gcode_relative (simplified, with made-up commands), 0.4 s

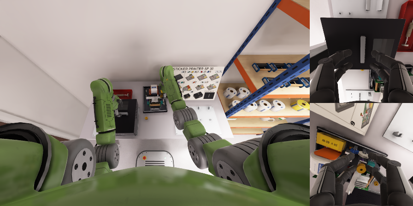R 584 -72 114, 0 0 -100, -89 -45 0, 32, tips 18 -24 147, 18 24 147, -18 17 148, -18 -19 149. L 408 253 188, 0 0 -100, 100 0 0, 46, tips 18 31 147, 18 -31 147, -18 -31 146, -18 31 147. Base. Head 0 60. Camera 99 1 827, 50 0 -87, 0 -100 0

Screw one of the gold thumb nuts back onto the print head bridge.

T1 G91 G1 X-4.8 Y-1.3 Z0.2 A0.1 B0.1 C-15.9 S31.5
T2 G91 G1 X0.0 Y0.0 Z0.0 A0.0 B0.0 C0.0 S46.3
